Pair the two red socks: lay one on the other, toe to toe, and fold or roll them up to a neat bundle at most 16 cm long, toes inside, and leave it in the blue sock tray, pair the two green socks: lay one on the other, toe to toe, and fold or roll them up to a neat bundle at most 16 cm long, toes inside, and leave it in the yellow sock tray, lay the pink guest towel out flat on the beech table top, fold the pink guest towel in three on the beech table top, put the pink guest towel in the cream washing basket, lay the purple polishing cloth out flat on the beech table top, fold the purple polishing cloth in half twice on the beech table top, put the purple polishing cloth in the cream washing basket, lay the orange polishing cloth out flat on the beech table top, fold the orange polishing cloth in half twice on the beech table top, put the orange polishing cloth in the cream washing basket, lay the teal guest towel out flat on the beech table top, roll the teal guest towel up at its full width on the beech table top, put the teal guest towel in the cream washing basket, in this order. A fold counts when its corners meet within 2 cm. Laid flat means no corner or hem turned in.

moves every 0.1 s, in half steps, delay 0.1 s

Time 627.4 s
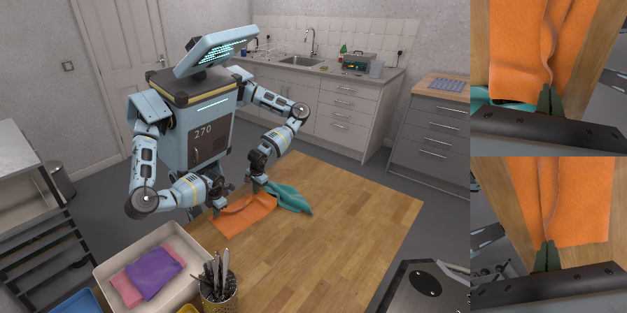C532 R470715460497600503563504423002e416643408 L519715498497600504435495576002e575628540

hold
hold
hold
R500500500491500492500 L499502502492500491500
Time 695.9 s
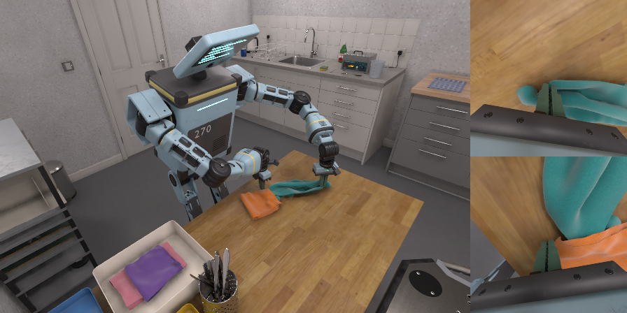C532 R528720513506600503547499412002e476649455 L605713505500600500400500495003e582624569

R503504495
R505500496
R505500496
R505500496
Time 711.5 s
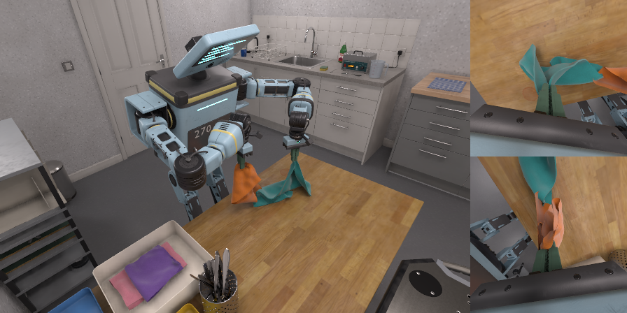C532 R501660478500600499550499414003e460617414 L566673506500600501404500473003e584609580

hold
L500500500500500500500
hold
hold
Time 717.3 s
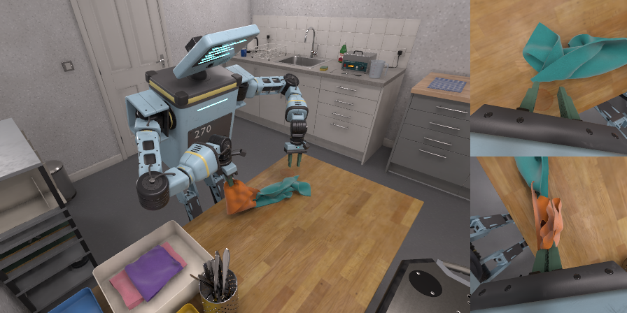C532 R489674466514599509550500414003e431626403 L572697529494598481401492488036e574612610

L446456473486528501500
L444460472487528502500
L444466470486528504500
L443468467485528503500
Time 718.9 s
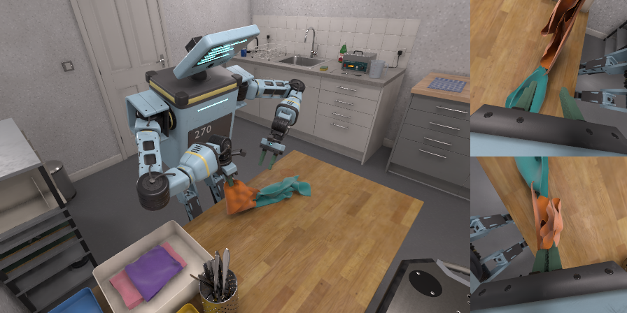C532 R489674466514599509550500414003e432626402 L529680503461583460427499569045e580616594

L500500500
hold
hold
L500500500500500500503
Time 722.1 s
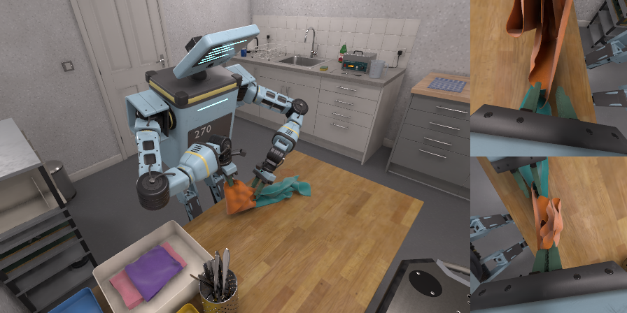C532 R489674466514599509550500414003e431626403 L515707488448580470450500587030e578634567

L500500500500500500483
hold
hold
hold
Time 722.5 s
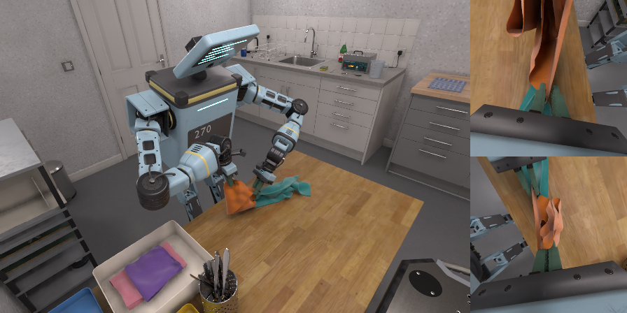C532 R489674466514599509550500414003e431626403 L515707488448580470450500586013e578634567

L500500500500500500487
hold
hold
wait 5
R501496498503502499500 L500494500498502496500
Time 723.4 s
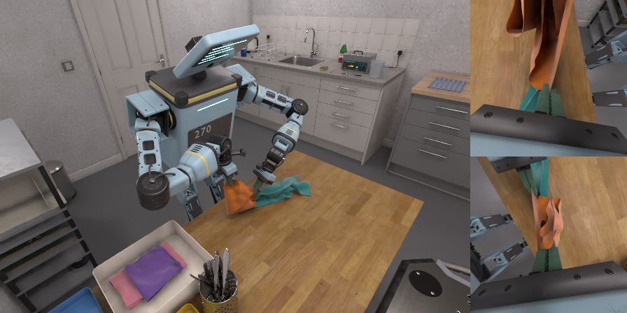C532 R489674466514599509550500414003e431626403 L515707488448580470450500587001e578634567

R505494496505506496500 L501486503498504492500
R507494495506506494500 L501482503500504488500
R509494496505506496500 L499480502500504488500
R511490497506506497500 L497476501500504488500
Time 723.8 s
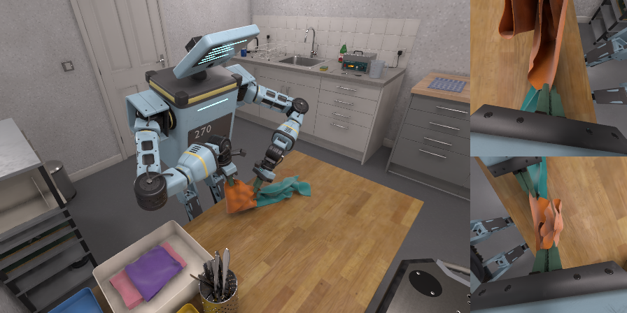C532 R490673466517598511548502412003e429626402 L515705489452583471452503587001e579632567

R511490497506506497500 L497474501500506488500e507480488
R511490497505506496500 L496472502499506490500
R514490496506506494500 L495470504499506490500
R515490497506506494500 L495468504500506488500
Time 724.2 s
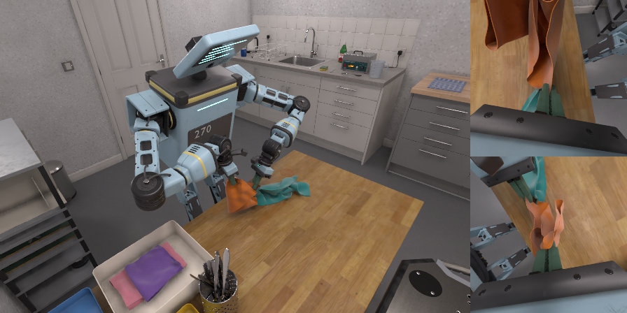C532 R492671465520597514544504410003e428626402 L515700489457586472455507589001e580629565

R517490498506506497500 L495466501500506488500
R517490498506506497500 L495466501499504490500
R519490499506506494500 L495466501499504490500
R521490500506506494500 L493464500500506488500
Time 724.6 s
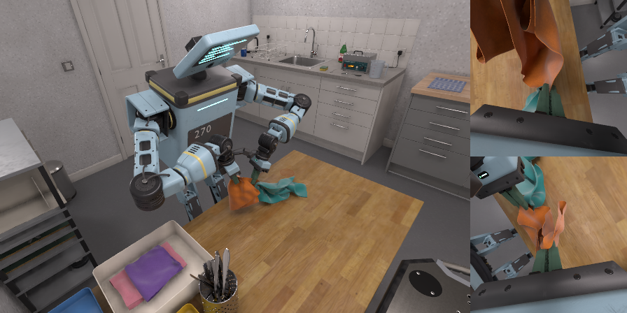C532 R495669464524596517539507408003e427626402 L514692490464589473459511591001e581625563

R521490500505506496500 L493464500500506488500
R521490500505506496500 L494466499498506487500
R521492500505506496500 L494466499497506489500
R521494500506508497500 L493464500499506490500
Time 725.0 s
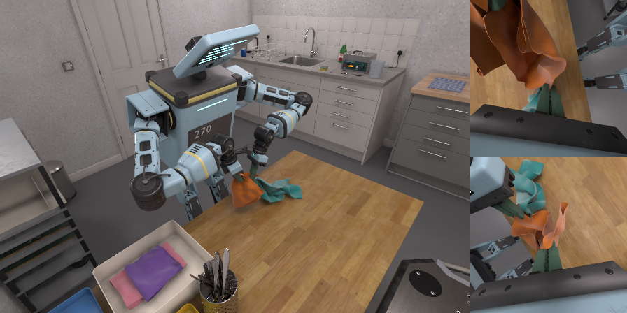C532 R500667464528594519536509407003e428626402 L512685490471592474464515592001e582621559

R522492501507508495500 L493464500500504488500
R521492503506506494500 L491466499500504488500e501472470
R520492502505506496500 L492468498500506488500
R519494504505506496500 L492470498499506490500
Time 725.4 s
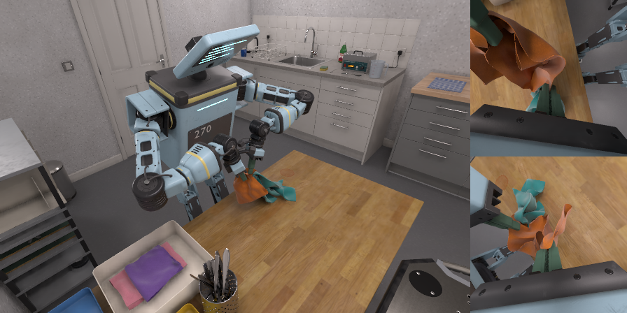C532 R504665465532592522531512406003e429627402 L511678490477594474468518593001e582617553

R518494506506506494500 L492470498499506490500
R516494505506506494500 L491472499500504488500
R514494504506506497500 L491474499500504488500
R512496503506506497500 L492476498500506488500
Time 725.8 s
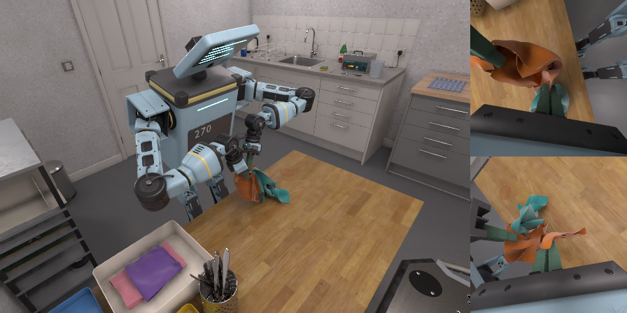C532 R508664466537590524527514405003e430628403 L509671489484595474474521594001e581612547

R512498503505506496500 L493478496500506488500
R511498504505508496500 L492480498499506490500
R510498503505506496500 L492484498499504490500
R505500503505504496500 L497490498
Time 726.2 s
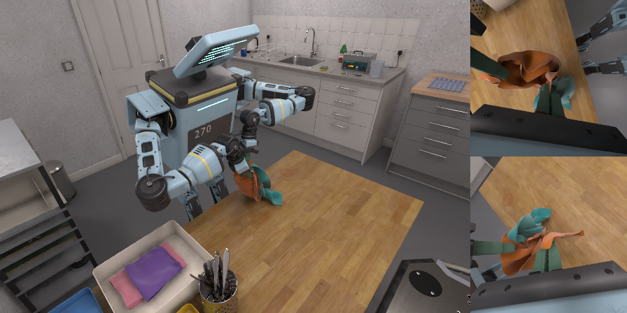C532 R511663466540588525523517404003e431629403 L508666489491596474479524595001e579607541

L498496499499502497500
hold
hold
hold
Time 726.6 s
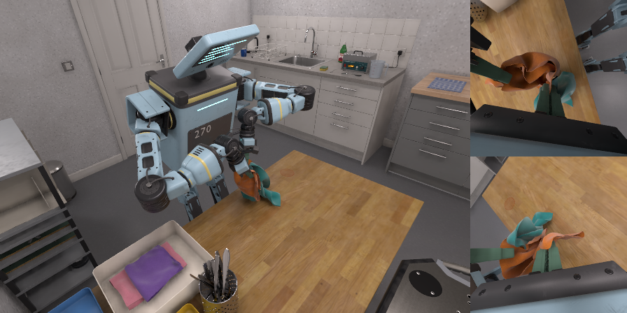C532 R512663467542587526522519404003e430630404 L507665489494596474481525595001e579606538

hold
hold
hold
hold
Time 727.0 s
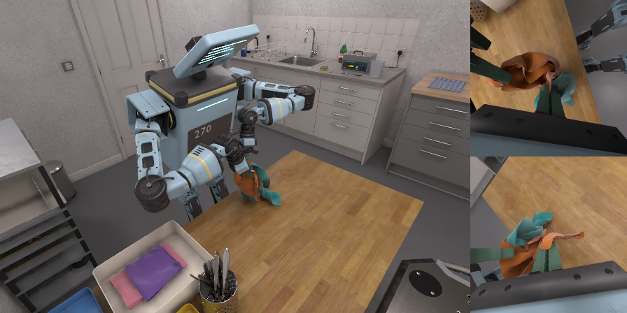C532 R511663467542587526522519404003e430630404 L507665489494596474481525595001e579606538

hold
hold
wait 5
R505498496500498500500 L509492501500496500500
R511496493500496500500 L520486502500492500500
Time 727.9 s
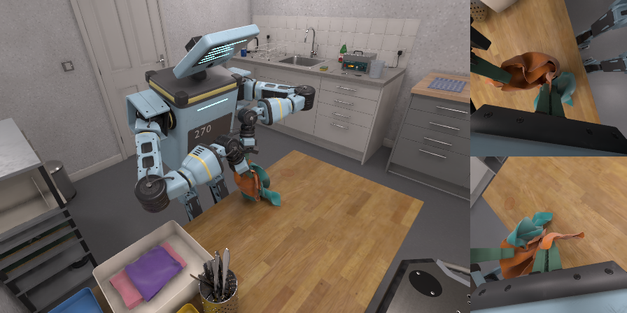C532 R512663467542587527522519404003e430630404 L507665489493596474481525595001e579606538

R517494491501496498500 L529480503500490500500
R519494490499496497500 L531478502503492499500
R520494489499496497500 L536476502503492499500
R522494490499496497500 L538476501501490498500
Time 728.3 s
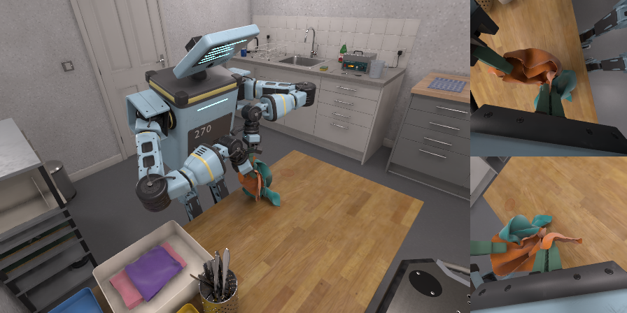C532 R515662464542586527525518405003e431629404 L513660489495597474475524594001e581603543

R523492488501496498500 L540474502500490500500
R527492485501496498500 L543470502500490500500
R529494486499496497500 L547468499502492501500
R530496488499496497500e518488501 L548468498503492499500
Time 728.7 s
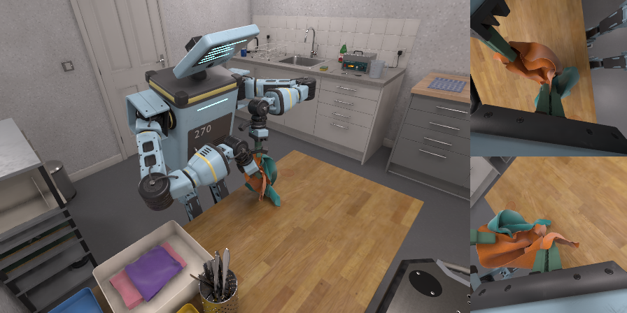C532 R520661462543586529528518406003e433628404 L522654490497597474468523592001e583600551

R533494487499496497500 L550466497501490498500
R534494485501496498500 L550464497501490498500
R535496488501496498500 L554462494500490500500e502476536
R537498492499496497500 L555464493500490500500
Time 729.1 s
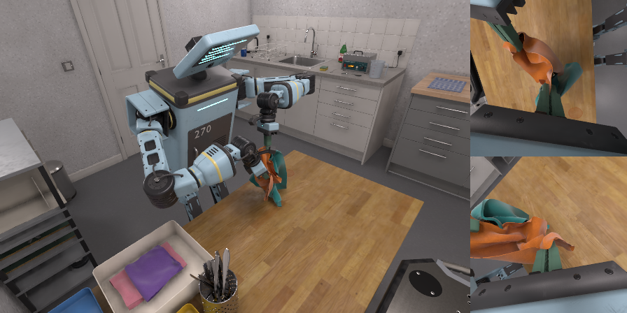C532 R528660459543585530531517407003e437626404 L533647489499597476462522590001e584596559

R540498491499496497500 L556464491501490498500
R540498491499496497500 L554464490503490499500
R537500492499496497500 L556464491502490501500
R536500493501496498500 L556466491500490500500
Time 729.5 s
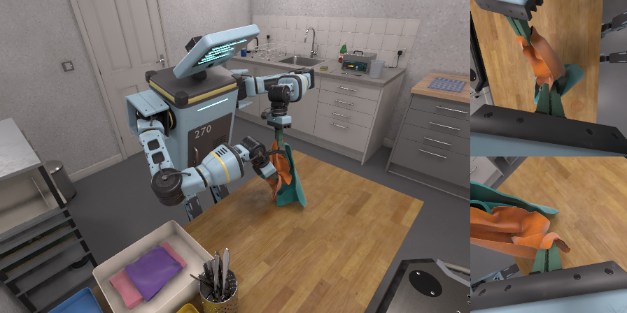C532 R536659457544584531535516408003e443626406 L545639487501597477456521587001e584592565

R535502495501496498500 L554466490501490498500
R534502494499496497500 L552468491501490498500
R533504496499496497500 L552468491500490500500
R533504496499496497500 L552468491500490500500
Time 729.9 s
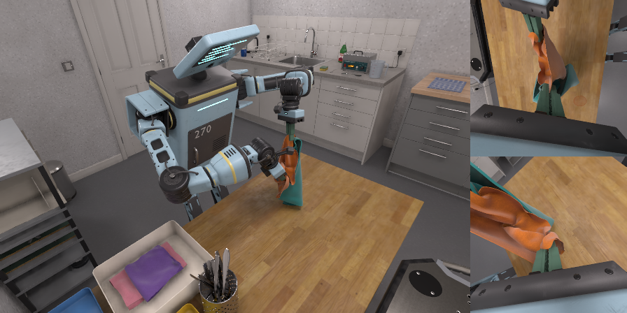C532 R543660456544584533537516409003e448626409 L555633485502597477450521584001e584590568

R532506497499494497500 L550470490503490499500
R530508496 L546472488503490499500e498482496
R529508498498496499500 L542474487500490500500
R526508499499496497500 L538474490500490500500
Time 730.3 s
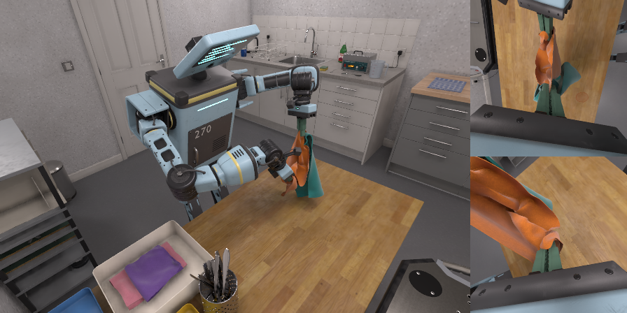C532 R550661455544583534541516410003e453626412 L567626482504598479444520580001e584587567

R521510500499496497500 L536474491500490500500
R517514498498496499500 L533474491501490498500
R515516497498494499500 L530472492501490498500
R513518498498494499524 L527474493500492500500
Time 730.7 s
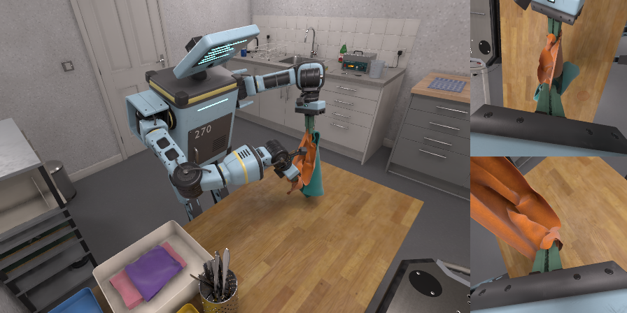C532 R556661456544582536544515411004e458626415 L574623480505598480438519577001e583586565

L520478498498494499500
R499512497
hold
R500500500498500499517
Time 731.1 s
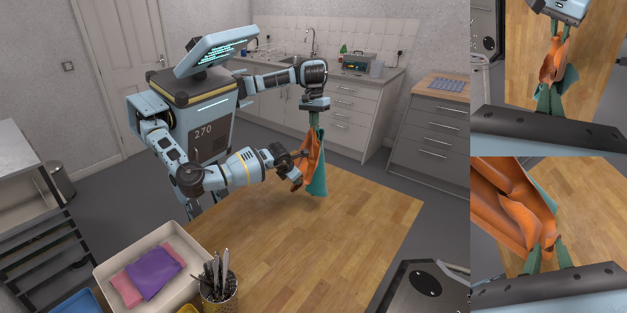C532 R557663456544582537546515412027e459627416 L577619480507598480436519574001e583584564

hold
hold
R500500500
R498500499500498500500
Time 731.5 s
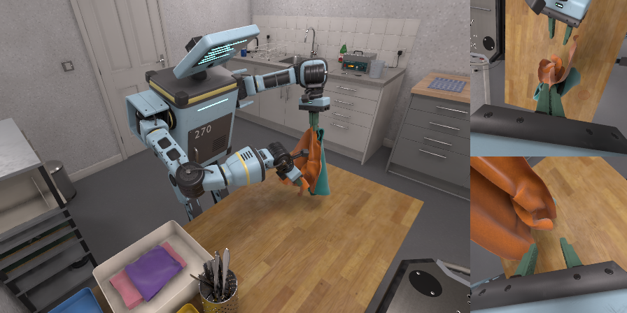C532 R557663456544582536546514412044e459627416 L577619480507598480436519574001e583584565

R489500491499494497500
R479500481497488494500
R471504474496484491500
R469508470497484489500
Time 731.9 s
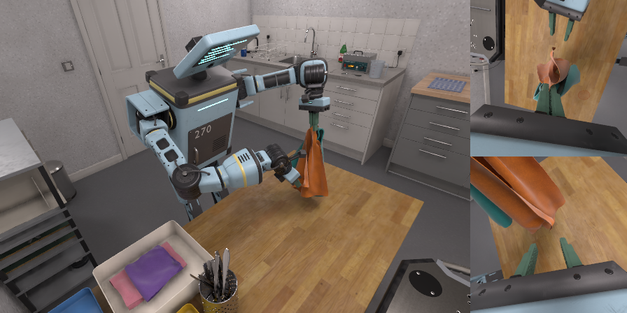C532 R554663453544581537552511415044e457628414 L577619480506598480436519574001e583584565

R466516467497484489500e455508478
R464520466494484490500
R467524469496484491500
R472528472496486491500
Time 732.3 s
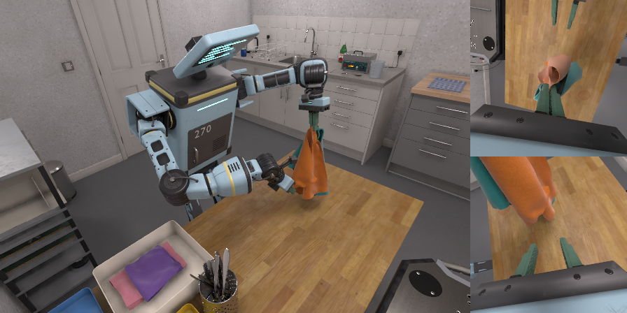C532 R547667446546579540562504422044e447630410 L577619480507598480436519574001e583584565

R478526478496486491500
R483522486496486491500
R490514494499490495500
L500500500
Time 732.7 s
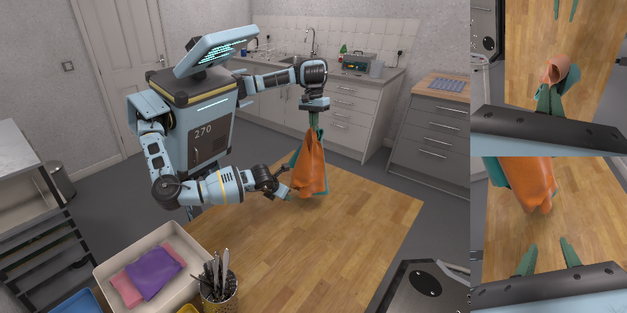C532 R542672442547577543570498428044e441633409 L577620480507598480436519574001e583584565

hold
hold
hold
hold
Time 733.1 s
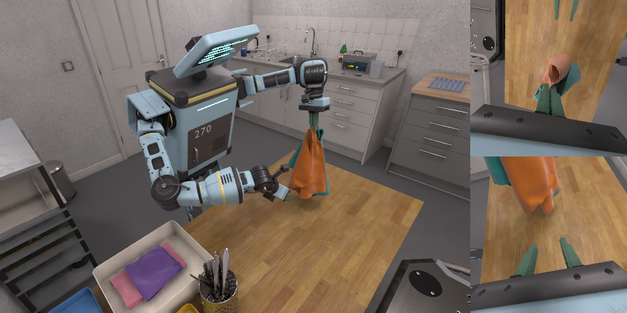C532 R542672442547577544570498429044e440634409 L577620480507598480436519574001e583584565

hold
hold
hold
hold
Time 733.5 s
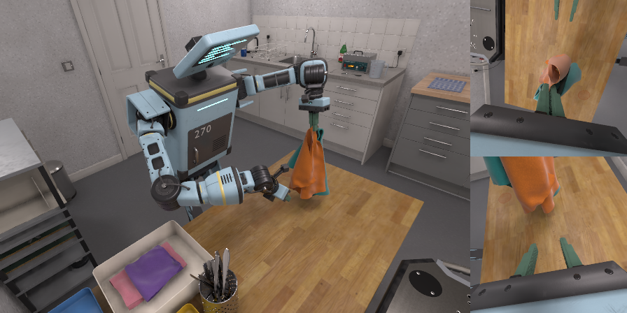C532 R542672442547577543570498429044e440634409 L577620480507598480436519574001e583584565

hold
hold
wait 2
R499496502500496500503 L497500498501510498500
R498492503501494498497 L493500496502522497500
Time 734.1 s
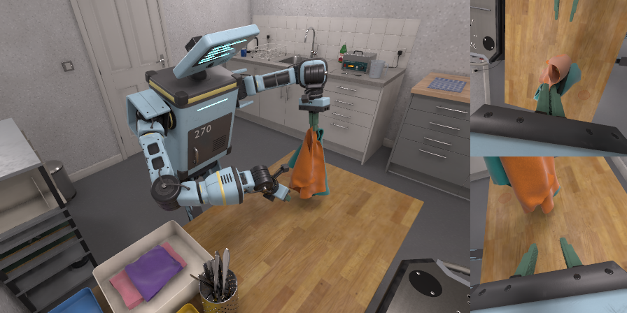C532 R542672442547577544570498429044e440634409 L577620480507598480436519575001e583584565

R499490506501492498500 L490498497503528495500
R497490505503492499497 L489498496501528494500
R499488506503492499500 L487500495501526494500
R499488506503492499500 L486500496500526496500
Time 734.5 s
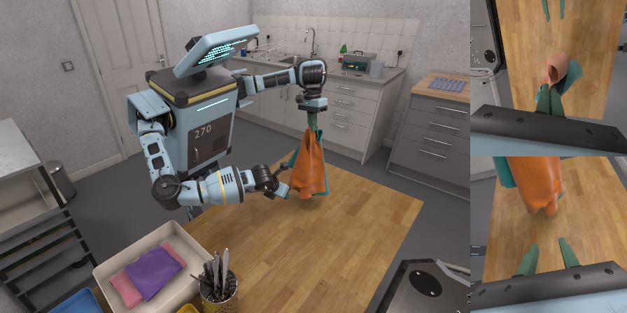C532 R542670443545576547574498433040e441633409 L575619479506598480453521586001e583585563

R499486509502492501500 L486498496502526497500
R498486511500492500497 L486498496503526495500
R498486511501492498500 L484500495501528494500e499492495
R498484511503492499500 L481500496501528494500
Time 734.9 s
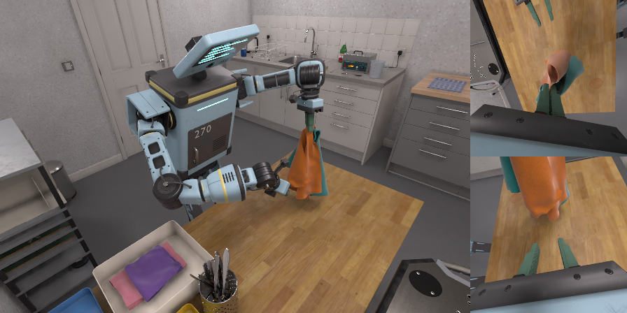C532 R541667445542575551578498438037e442633409 L572619478506598481472520594001e583585562

R498482511503492499500 L483498497501526494500
R499482509503492499497 L484498495501526494500
R497486510503492499500 L482502494502528497500
R497484510503492499500 L481502496502528497500
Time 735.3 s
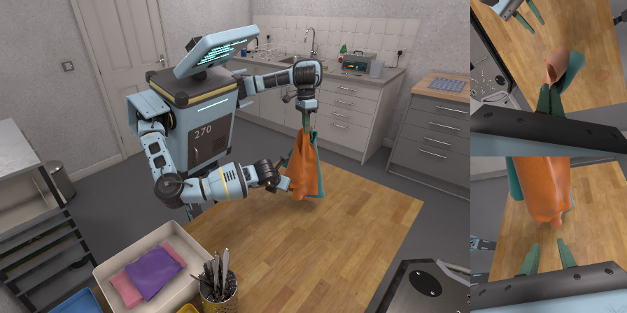C532 R541664447539574555582499442034e444632409 L568619477506598480492520598001e582584560

R498482511501492498500 L483500497501526494500
R499484509500492500497 L483498497501526494500
R499486509502492501507 L483500497501526494500
R499486509503492499500 L485500498501526494500
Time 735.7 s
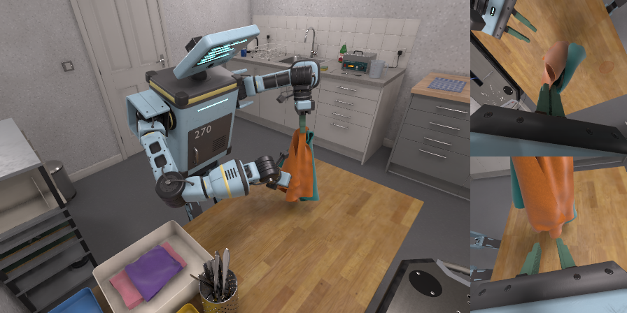C532 R541660449536574557585499447031e445631409 L564619476506598480512519597001e582584559

R499486509503492499500 L485500498503528495500
R499486506503492499500 L485500498502528497500
R499488506503492499500 L487500499500526496500e497494498
R499490506501492498496 L489498498501526494500
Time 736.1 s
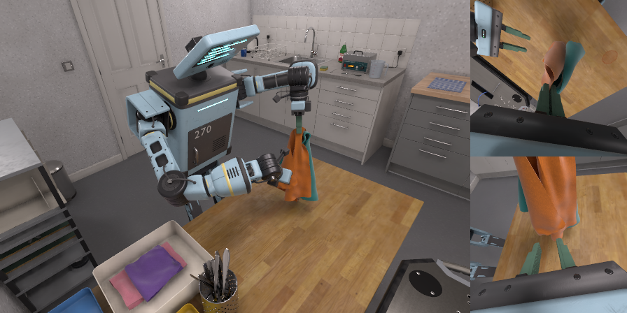C532 R540657451533572561588500453031e447630410 L561620475506598480532517593001e582584557

R500490507500492500500 L489496498501526494500
R500496504502492501500 L491502499503526495500
R501496503 L496500500
L498500499500506500500
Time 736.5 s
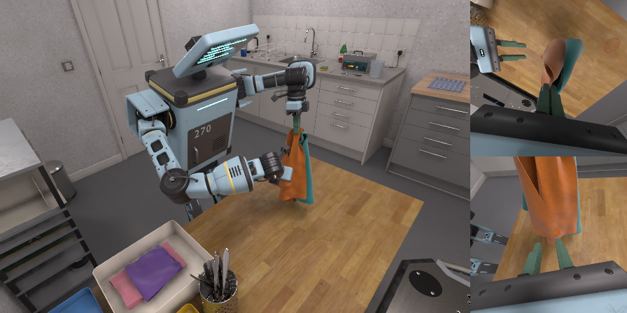C532 R540655452530571563591500458027e449629411 L559619475506598480549514586001e582584556

hold
hold
hold
hold
